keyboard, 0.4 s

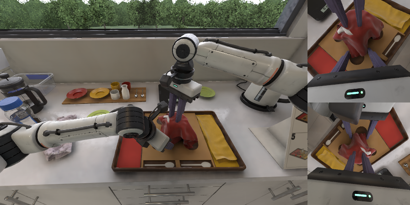R 86 348 342, 0 100 0, -65 0 76, 25. L 38 434 290, 36 85 38, 72 0 -69, 72. Base. Head -3 39. Camera 470, 0 63 78, 100 0 0

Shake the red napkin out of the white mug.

R> s1 x6
